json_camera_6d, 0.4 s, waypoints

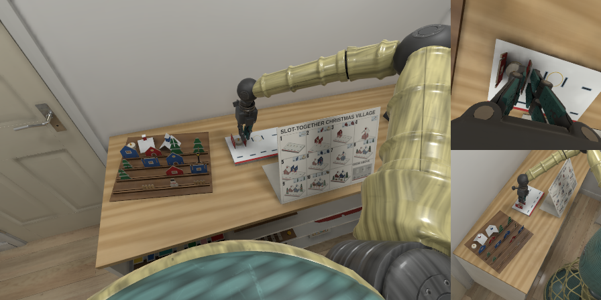R 87 -73 959, 0 66 75, 96 -20 18, 12. Base. Head -24 49. Camera 741, 0 -66 -75
{"arm": {"position": [0.087, -0.073, 0.959], "rotation": [-0.272, -0.724, 0.634, 0.962, -0.205, 0.179], "gripper": 0.012}, "base": [0.000, 0.000, 0.000], "head": [-0.411, 0.847]}

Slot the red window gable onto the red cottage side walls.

{"arm": {"position": [0.067, -0.085, 0.930], "rotation": [-0.474, -0.664, 0.579, 0.880, -0.355, 0.314], "gripper": 0.012}, "base": [0.000, 0.000, -0.001], "head": [-0.410, 0.847]}
